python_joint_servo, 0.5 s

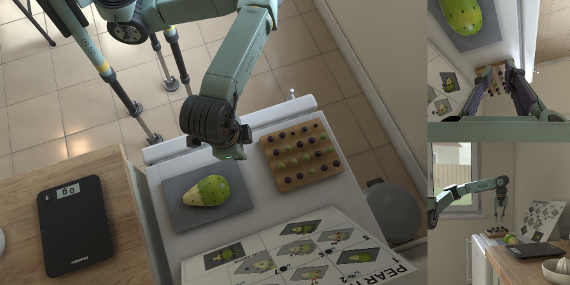R joints -51 110 75 105 79 109 68, 693 17 999, 7 26 -96, -84 54 8, 25. Torso joints 618. Base. Camera 861 -132 1699, -30 14 -94, 59 81 -6
arm.servo_j([-0.890, 1.917, 1.301, 1.837, 1.372, 1.903, 1.179])
arm.gripper.move(0.025)
torso.move(0.618)
base.move(0.000, 0.000, 0.000)

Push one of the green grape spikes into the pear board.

arm.servo_j([-0.893, 1.885, 1.429, 1.697, 1.539, 1.828, 1.150])
